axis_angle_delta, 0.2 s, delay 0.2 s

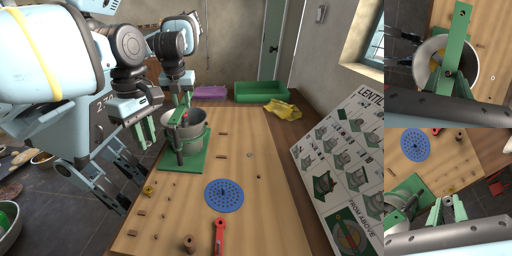R 360 -250 1032, 0 0 -100, -34 -94 0, 22. L 385 1 1015, 0 26 -97, 100 0 0, 32. Base. Camera 555 -554 1265, -21 83 -52, 98 20 -9

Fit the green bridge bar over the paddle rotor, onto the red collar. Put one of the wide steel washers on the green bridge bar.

right position: 0.0 0.0 0.0; gripper: 0.0
left position: 0.0 0.0 -0.8; rotation: -0.88 -0.47 -0.01 0.5; gripper: 0.0
base: 0.0 0.0 0.0
